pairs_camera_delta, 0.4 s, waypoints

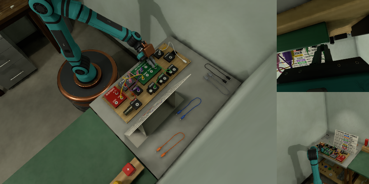R 109 -181 1162, 62 78 1, 76 -61 23, 11. Camera 1019, -7 -43 -90

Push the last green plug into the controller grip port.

position x=+0 y=+0 z=+0 rotation rx=-0.4 ry=+0.3 rz=-0.1 grip=+10
